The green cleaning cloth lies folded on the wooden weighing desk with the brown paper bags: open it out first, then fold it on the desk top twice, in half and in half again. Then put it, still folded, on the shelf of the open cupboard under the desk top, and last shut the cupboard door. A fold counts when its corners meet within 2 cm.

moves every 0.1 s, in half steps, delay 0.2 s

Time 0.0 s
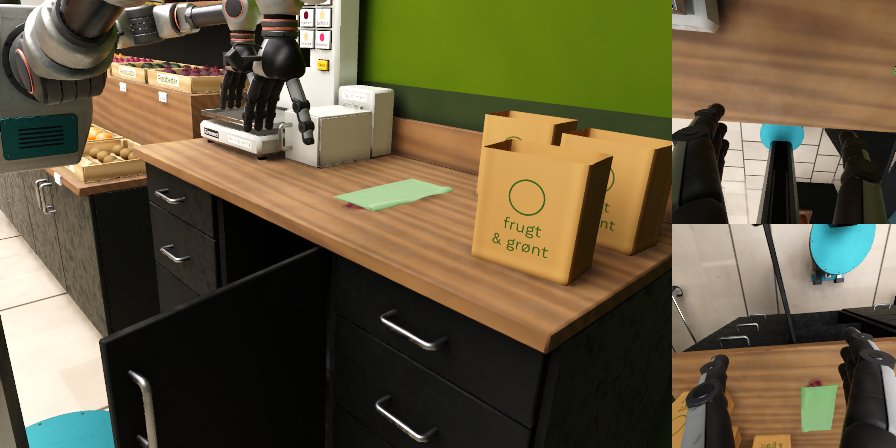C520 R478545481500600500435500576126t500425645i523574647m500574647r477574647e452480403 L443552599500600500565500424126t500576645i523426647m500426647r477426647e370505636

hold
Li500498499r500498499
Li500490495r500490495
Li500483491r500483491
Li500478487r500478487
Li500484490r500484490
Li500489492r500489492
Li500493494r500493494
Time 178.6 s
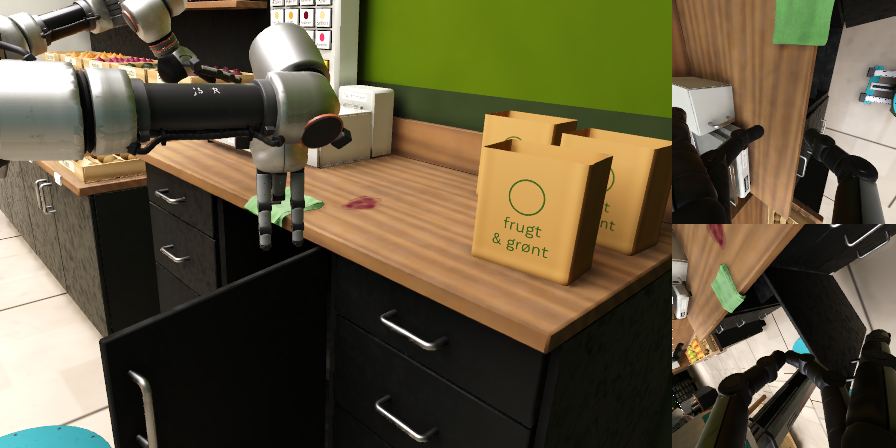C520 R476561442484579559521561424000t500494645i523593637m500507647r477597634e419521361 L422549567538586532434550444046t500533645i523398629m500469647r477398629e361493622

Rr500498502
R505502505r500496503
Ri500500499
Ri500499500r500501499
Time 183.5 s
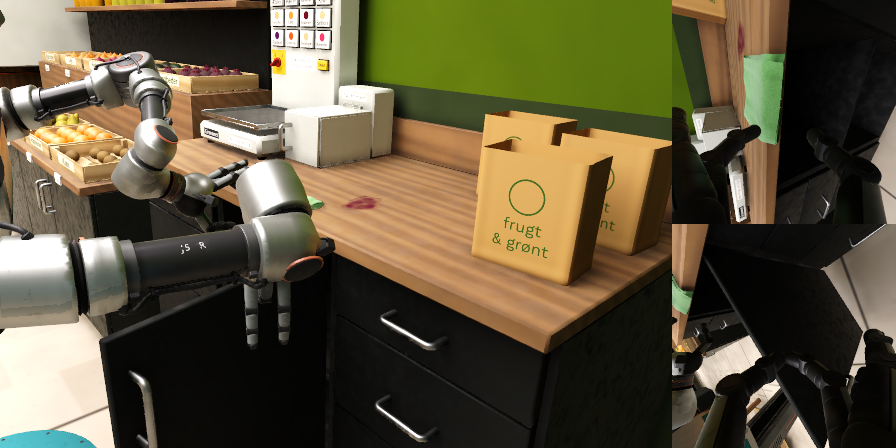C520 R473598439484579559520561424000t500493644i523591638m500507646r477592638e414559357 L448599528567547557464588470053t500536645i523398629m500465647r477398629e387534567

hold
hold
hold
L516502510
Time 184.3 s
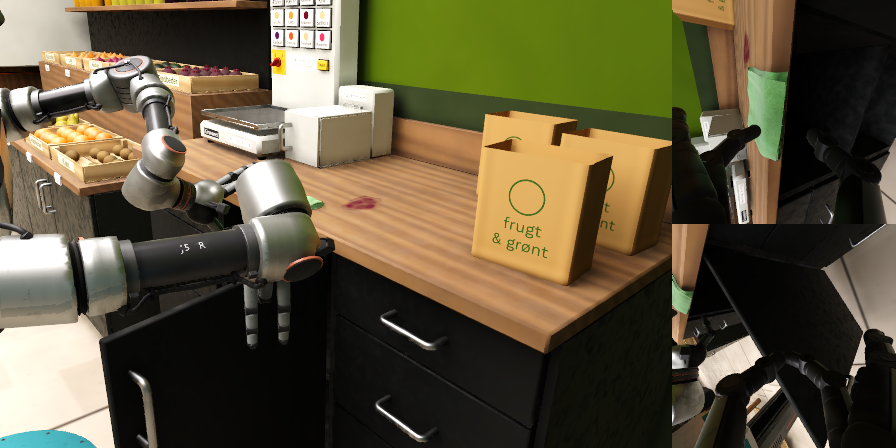C520 R473598439484579559520561424000t500493644i523591638m500507646r477592638e414559357 L455600528569543559468590472053t500536645i523398629m500465647r477398629e389536562

L530498526
L523498521
Rt500502499 L517498516
L509498509
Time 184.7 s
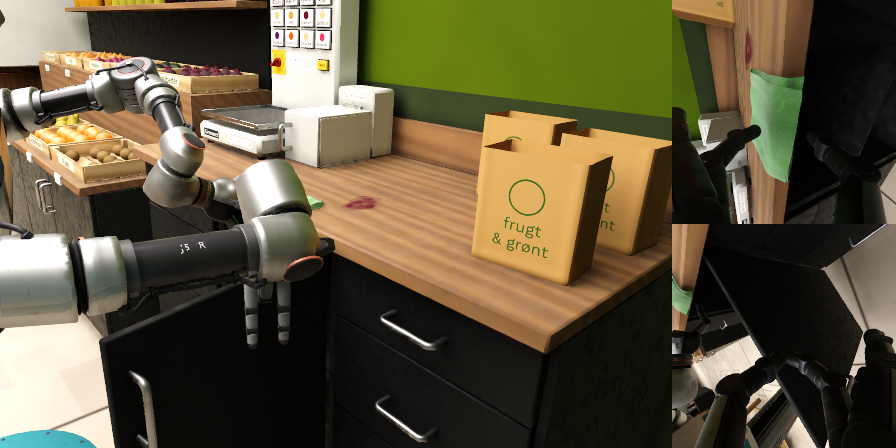C520 R473598439484579559520561424000t500493644i523591638m500507646r477592638e414559357 L462600533569543559467590472053t500536645i523398629m500465647r477398629e389537565

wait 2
Lt500497500m500503500
Lt500495500m500505500
L500500498
Lt500495500m500505500
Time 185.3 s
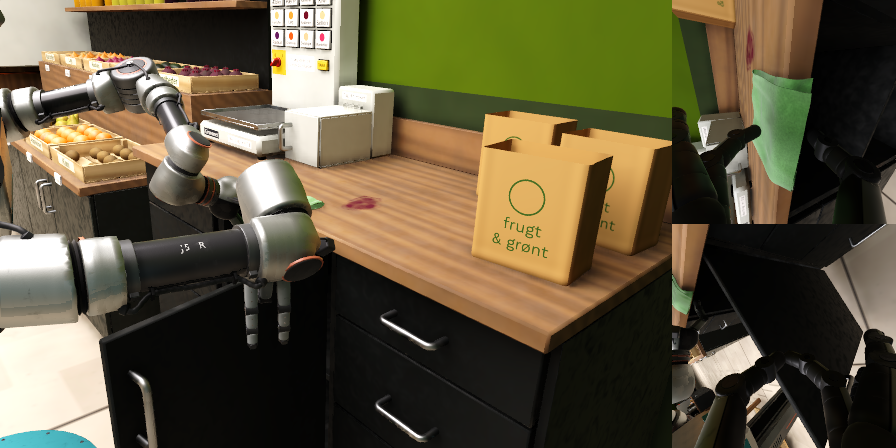C520 R473598439484579559520561424000t500493644i523591638m500507646r477592638e414559357 L464600535569543559468590472051t500535645i523398629m500466647r477398629e389537566

Lt500495500m500505500
Lt500495500m500505500
Lt500495500m500505500
Lt500495500m500505500
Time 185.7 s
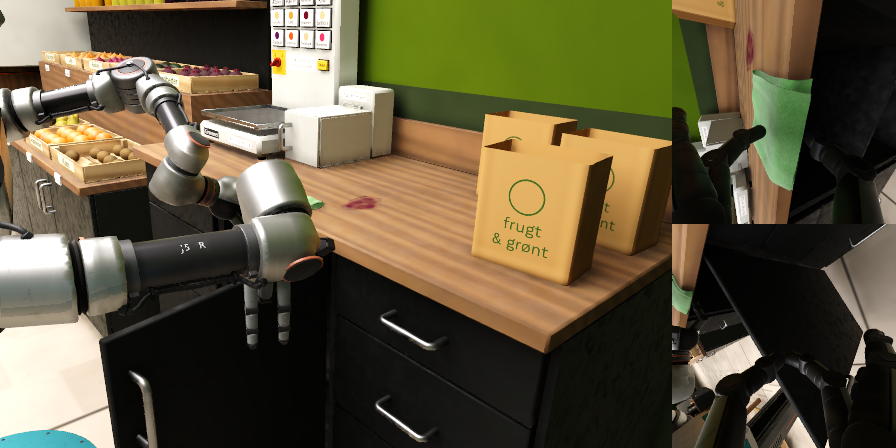C520 R473598439484579559520561424000t500493644i523591638m500507646r477592638e414559357 L464600535569543559468590472040t500530645i523398629m500472647r477398629e389537566

Lt500495500m500505500
Lt500495500m500505500
Lt500495500m500505500
Lt500495500m500505500
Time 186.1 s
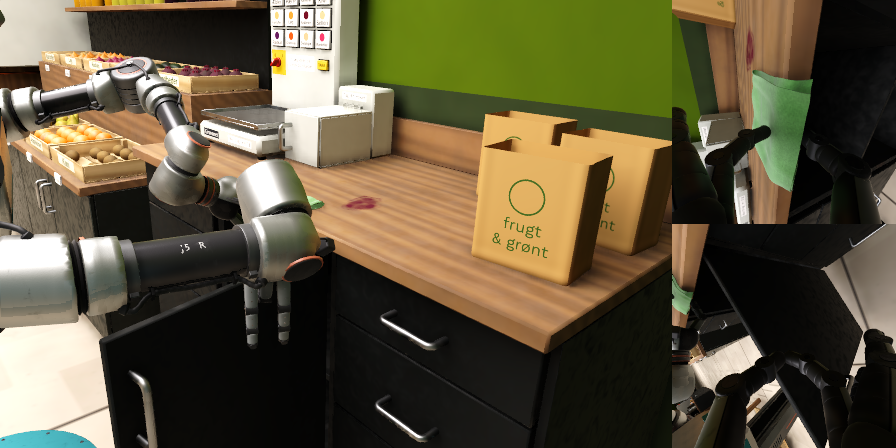C520 R473598439484579559520561424000t500493644i523591638m500507646r477592638e414559357 L464600535569543559468590472029t500525645i523398629m500478647r477398629e389537566

Lt500495500m500505500
Lt500495500m500505500
Lt500495500m500505500
Lt500495500m500505500
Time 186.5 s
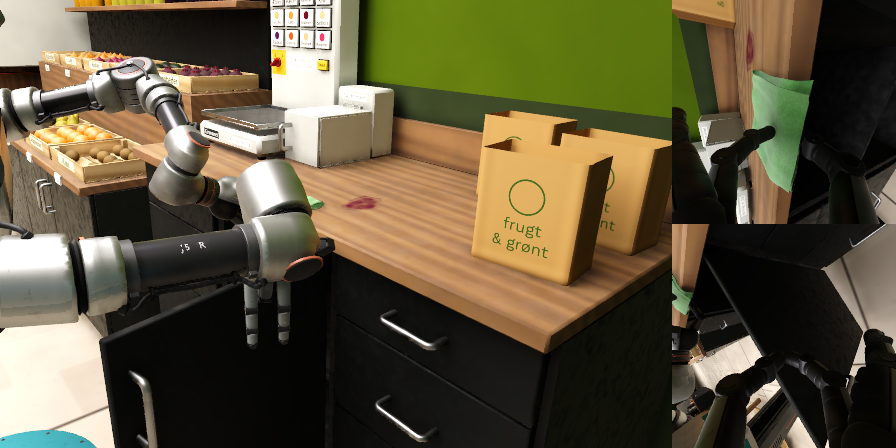C520 R473598439484579559520561424000t500493644i523591638m500507646r477592638e414559357 L464600535569543559468590472019t500520645i523398629m500483647r477398629e389537566

Lt500495500m500506500
Lt500495500m500506499
L498502500t500495500m500507499
Lt500495500m500503499
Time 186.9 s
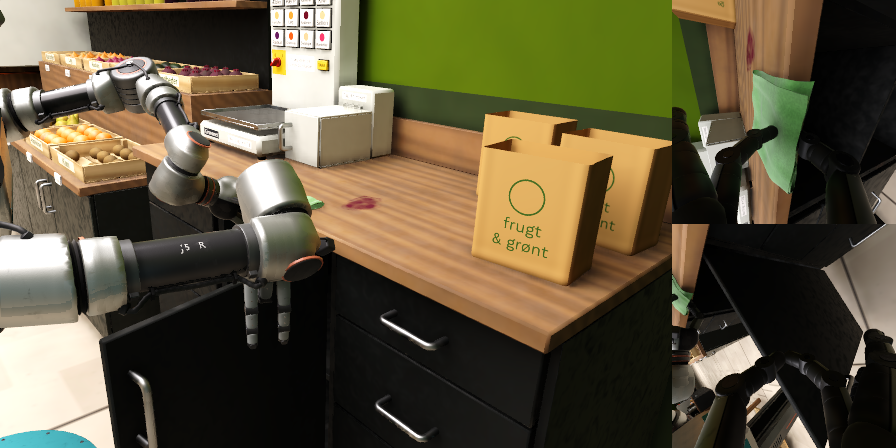C520 R473598439484579559520561424000t500493644i523591638m500507646r477592638e414559357 L464600535569543559468590472011t500515645i523398629m500486648r477398629e389537566

Lt500495500
Lt500495500
Lt500495500
Rt500503499 Lt500495500
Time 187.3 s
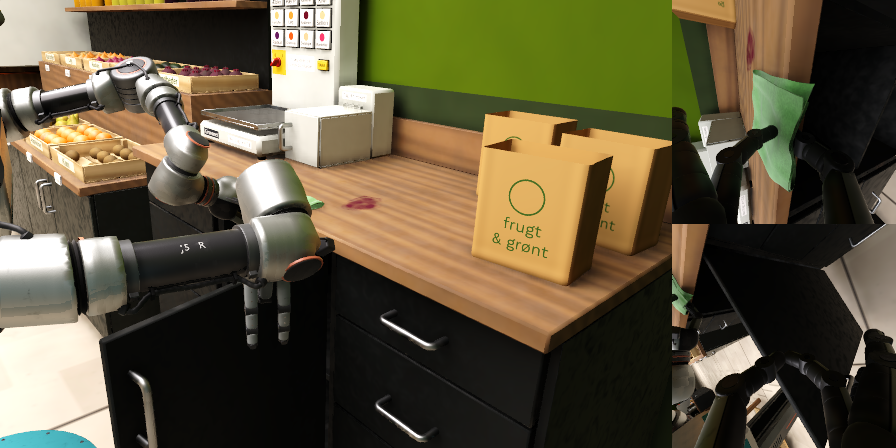C520 R473598439484579559520561424000t500493644i523591638m500507646r477592638e414559357 L463600535569542559468591472006t500509645i523398629m500485648r477398629e389537566

Lt500494500
Lt500497499m500505498
Lt500494497i500501501m500511496r500501501
Lt500491495i500506505m500517493r500506505
Lt500489495m500520492
Lt500490495i500506505r500506505
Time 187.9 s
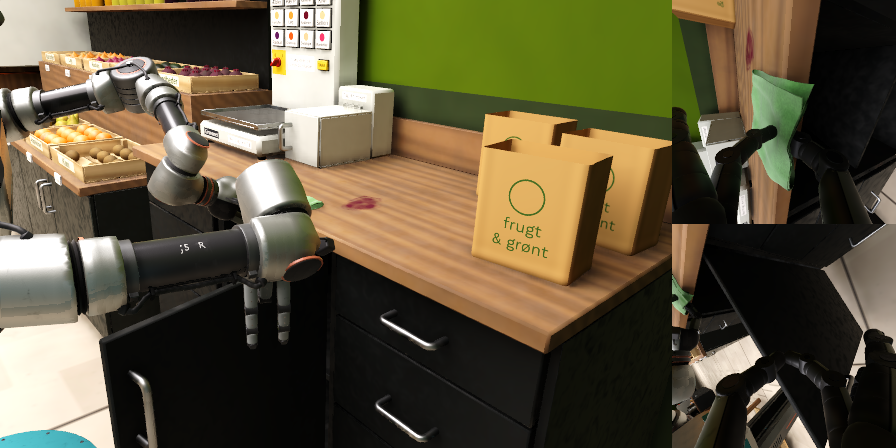C520 R473598439484579559520561424000t500493644i523591638m500507646r477592638e414559357 L463600534569543559467590472004t500506645i523398630m500485648r477398630e389537566

Li500506505r500506505
Li500507505r500506505
L500502500i500507505r500507505
Li500507504r500507504
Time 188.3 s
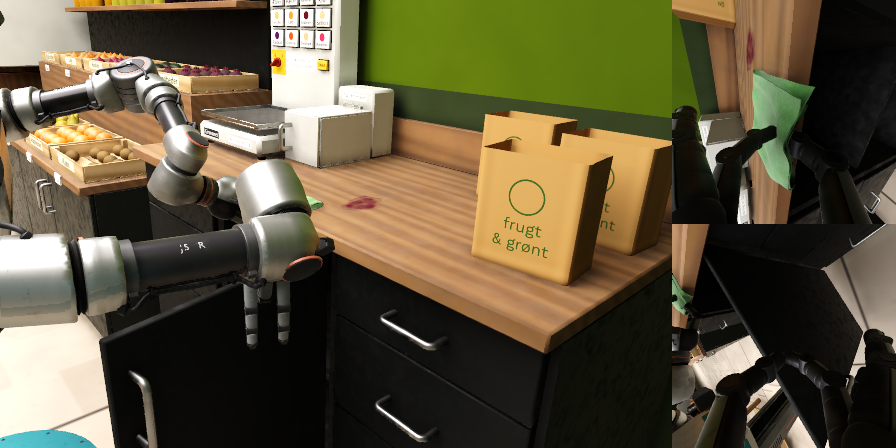C520 R473598439484579559520561424000t500493644i523591638m500507646r477592638e414559357 L463600534569543559468590472002t500505645i523405636m500486647r477405635e389537566

L500504498i500507504r500504503
Li500507504r500505503
L498504498i500507504r500506503
Rt500502499 Li500506503r500502501
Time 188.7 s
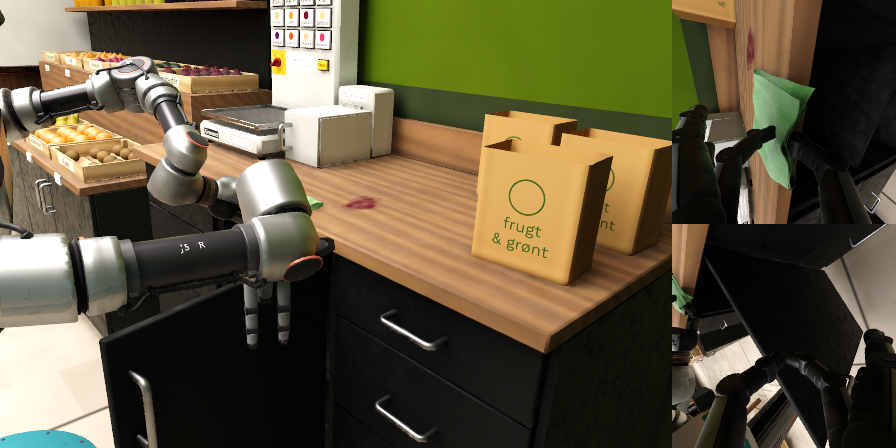C520 R473598439484579559520561424000t500493644i523591638m500507646r477592638e414559357 L463600534569542559468591472001t500505644i523414641m500486647r477411640e389537566

L498504498r500502501
Li500503501r500503501
L500504498i500503501r500503501
L497504496r500503501
Lr500504501
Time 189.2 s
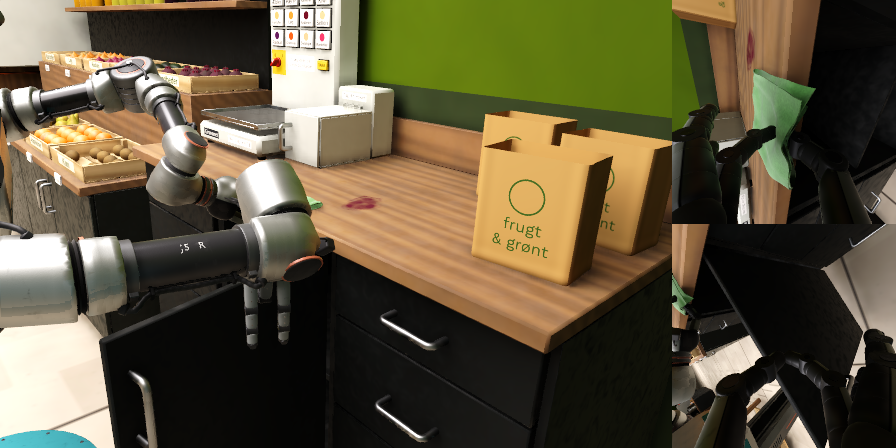C520 R473598439484579559520561424000t500493644i523591638m500507646r477593638e414559357 L463600534569542559468591473001t500505644i523420644m500486647r477416643e389537566

hold
L500504498r500503501
Le501508504
hold
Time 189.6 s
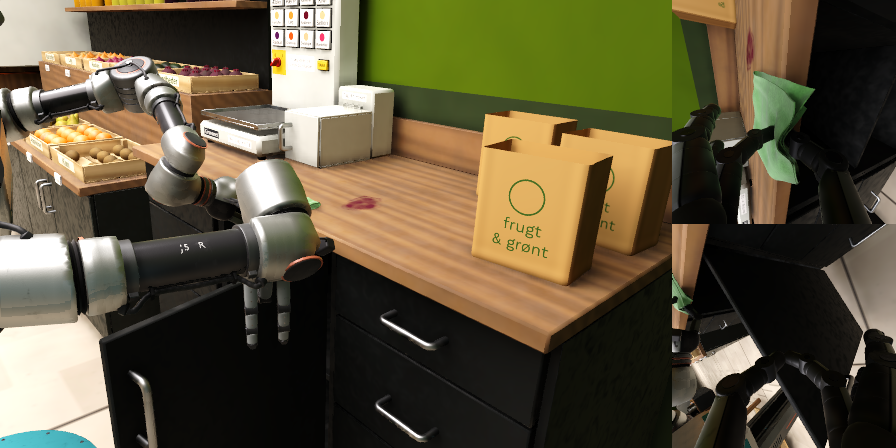C520 R473598439484579559520561424000t500493644i523591638m500507646r477593638e414559357 L462600534569542559468591473001t500504644i523423645m500486647r477422644e389537565

hold
hold
hold
L486498490
L470494476
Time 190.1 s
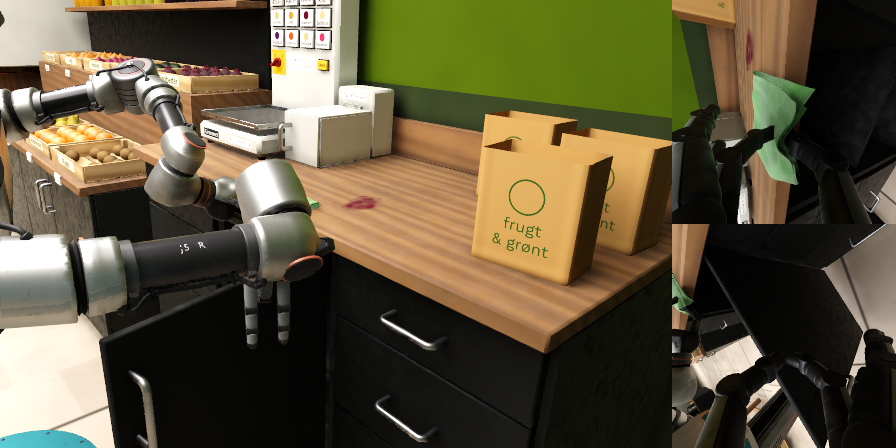C520 R473598439484579559520561424000t500493644i523591638m500507646r477593638e414559357 L462600533569542559468591472001t500504644i523423645m500486647r477423645e389538566

L453490461
L438492451
L428506450497500505500
L423522457493500509500
